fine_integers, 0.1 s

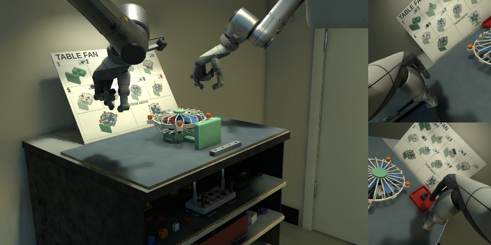R 672 -187 138, 0 0 -100, 88 47 0, 15, tips 16 29 122, 17 73 123, 7 47 80, -11 44 71. L 596 201 138, 0 0 -100, -100 -4 0, 15, tips 16 -28 122, 18 -73 123, 7 -47 80, -11 -44 71. Camera -245 675 346, 75 -62 -25, -64 -77 -2
67156,-18658,13827,-16162,-26919,-44,1528,1610,2861,12188,1750,7302,12341,675,4717,7971,-1082,4361,7106,59643,20069,13812,22682,-21725,15,1536,1608,-2836,12160,1755,-7313,12328,713,-4670,7966,-1082,-4355,7085

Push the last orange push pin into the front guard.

66104,-23642,13731,-18551,-25323,-43,1530,1638,2849,12192,1728,7273,12337,710,4693,7969,-1080,4363,7120,59651,20073,13796,22675,-21727,16,1556,1637,-2826,12164,1755,-7312,12324,714,-4673,7978,-1080,-4327,7036
